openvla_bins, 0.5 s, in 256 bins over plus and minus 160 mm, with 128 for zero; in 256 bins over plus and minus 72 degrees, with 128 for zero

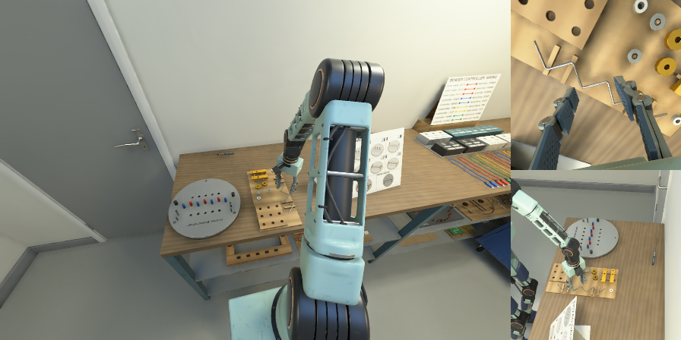R 144 85 836, 0 72 69, -83 -39 41, 59. Base. Camera 694, 0 -72 -69

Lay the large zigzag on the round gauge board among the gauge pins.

130 133 133 128 128 128 108 128 128 128
